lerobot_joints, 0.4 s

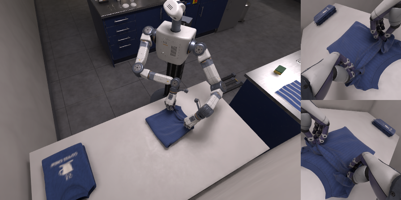R joints 66 -8 -89 87 33 -90 108, 462 205 66, -6 23 -97, 98 -17 -10, 1, tips 16 41 122, 20 57 125, 4 58 125, -13 54 122, -27 55 109. L joints 30 47 -15 87 71 -89 -30, 533 364 68, -23 2 -97, -71 68 18, 0, tips 16 -41 123, 22 -56 126, 4 -56 125, -12 -50 122, -27 -52 110. Torso joints 690. Base. Camera 1190 385 1183, -52 -28 -81, -47 88 0
{"right_j1.pos": 66.2, "right_j2.pos": -8.2, "right_j3.pos": -89.5, "right_j4.pos": 87.2, "right_j5.pos": 32.8, "right_j6.pos": -90.1, "right_j7.pos": 108.2, "right_grip.pos": 1, "right_thumb_x.pos": 16.1, "right_thumb_y.pos": 41.4, "right_thumb_z.pos": 122.2, "right_index_x.pos": 20.3, "right_index_y.pos": 56.8, "right_index_z.pos": 124.8, "right_middle_x.pos": 4.0, "right_middle_y.pos": 58.1, "right_middle_z.pos": 124.7, "right_ring_x.pos": -12.6, "right_ring_y.pos": 53.8, "right_ring_z.pos": 121.8, "right_little_x.pos": -27.3, "right_little_y.pos": 55.0, "right_little_z.pos": 109.0, "left_j1.pos": 30.1, "left_j2.pos": 46.9, "left_j3.pos": -14.9, "left_j4.pos": 86.7, "left_j5.pos": 71.4, "left_j6.pos": -88.6, "left_j7.pos": -29.8, "left_grip.pos": 0, "left_thumb_x.pos": 16.3, "left_thumb_y.pos": -40.8, "left_thumb_z.pos": 123.4, "left_index_x.pos": 21.9, "left_index_y.pos": -56.0, "left_index_z.pos": 126.1, "left_middle_x.pos": 4.2, "left_middle_y.pos": -55.5, "left_middle_z.pos": 124.9, "left_ring_x.pos": -12.4, "left_ring_y.pos": -49.7, "left_ring_z.pos": 121.9, "left_little_x.pos": -27.2, "left_little_y.pos": -51.5, "left_little_z.pos": 109.6, "t1.pos": 689.7, "forward.pos": 0.0, "left.pos": 0.0, "turn_left.pos": 0.0}

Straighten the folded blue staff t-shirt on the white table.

{"right_j1.pos": 65.2, "right_j2.pos": -8.0, "right_j3.pos": -89.8, "right_j4.pos": 87.7, "right_j5.pos": 32.1, "right_j6.pos": -89.1, "right_j7.pos": 108.7, "right_grip.pos": 0, "right_thumb_x.pos": 16.4, "right_thumb_y.pos": 48.3, "right_thumb_z.pos": 120.0, "right_index_x.pos": 20.1, "right_index_y.pos": 50.6, "right_index_z.pos": 122.7, "right_middle_x.pos": 4.3, "right_middle_y.pos": 56.0, "right_middle_z.pos": 123.7, "right_ring_x.pos": -12.6, "right_ring_y.pos": 54.2, "right_ring_z.pos": 121.7, "right_little_x.pos": -27.2, "right_little_y.pos": 55.0, "right_little_z.pos": 109.0, "left_j1.pos": 29.5, "left_j2.pos": 47.5, "left_j3.pos": -15.2, "left_j4.pos": 87.2, "left_j5.pos": 71.3, "left_j6.pos": -89.3, "left_j7.pos": -29.9, "left_grip.pos": 0, "left_thumb_x.pos": 16.9, "left_thumb_y.pos": -52.1, "left_thumb_z.pos": 119.2, "left_index_x.pos": 20.2, "left_index_y.pos": -47.5, "left_index_z.pos": 122.6, "left_middle_x.pos": 4.4, "left_middle_y.pos": -51.9, "left_middle_z.pos": 123.2, "left_ring_x.pos": -12.4, "left_ring_y.pos": -50.4, "left_ring_z.pos": 121.9, "left_little_x.pos": -27.1, "left_little_y.pos": -51.5, "left_little_z.pos": 109.6, "t1.pos": 689.7, "forward.pos": -0.2, "left.pos": 0.0, "turn_left.pos": 0.0}
